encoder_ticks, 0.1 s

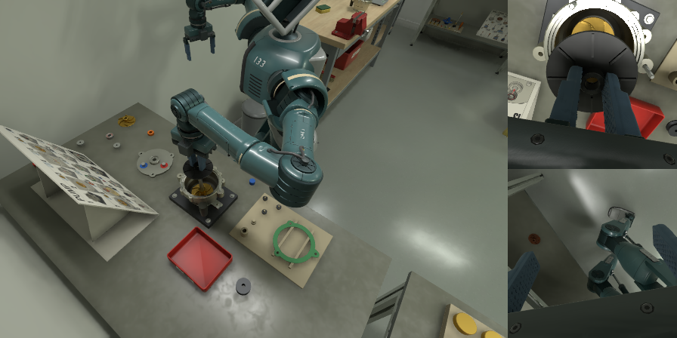R joints 61 102 -48 135 -77 95 -79, 267 -375 180, 0 0 -100, -91 -42 0, 110. L joints 119 69 -107 127 -76 92 105, 346 272 188, 0 0 -100, -75 67 0, 21. Torso joints 408. Base. Camera 337 782 777, -19 -60 -77, -97 23 6
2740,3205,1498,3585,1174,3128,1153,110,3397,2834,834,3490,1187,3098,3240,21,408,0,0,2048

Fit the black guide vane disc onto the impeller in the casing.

2740,3205,1498,3585,1174,3128,1153,110,3391,2832,831,3488,1180,3092,3238,0,408,0,0,2048
